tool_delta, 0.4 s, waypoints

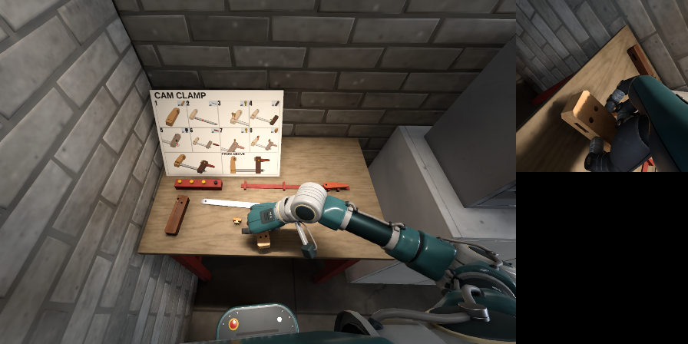R 8 636 230, -3 98 20, -99 0 -15, 19, tips 18 23 107, 18 69 108, 6 45 63, -10 42 56, -22 42 51. Base. Head -5 55. Camera 675, 0 82 57, 100 0 0

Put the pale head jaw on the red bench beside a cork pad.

R509508516500500500485t500511496i502488494m500500500r500500500l500500500 B499500500
